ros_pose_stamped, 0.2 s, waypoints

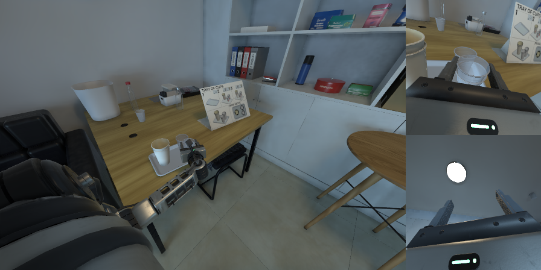R 83 -425 898, 23 -2 97, -50 -86 10, 97. L 497 450 98, 57 81 -13, 82 -57 0, 65. Base. Head 38 35. Camera 109 54 534, 65 50 -57, 62 -79 0
right_pose: {position: {x: 0.0832, y: -0.4252, z: 0.8976}, orientation: {x: 0.113, y: 0.021, z: 0.958, w: 0.262}}
right_gripper: {position: 0.0972}
left_pose: {position: {x: 0.4968, y: 0.4497, z: 0.0980}, orientation: {x: -0.667, y: -0.348, z: -0.584, w: 0.306}}
left_gripper: {position: 0.0652}
base: {forward: 0.0000, left: 0.0000, turn_left: 0.000}
head: {pan: 0.663, tilt: 0.611}

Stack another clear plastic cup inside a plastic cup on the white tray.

right_pose: {position: {x: 0.0833, y: -0.4252, z: 0.8977}, orientation: {x: 0.113, y: 0.021, z: 0.958, w: 0.262}}
left_pose: {position: {x: 0.4969, y: 0.4499, z: 0.0982}, orientation: {x: -0.667, y: -0.349, z: -0.584, w: 0.305}}
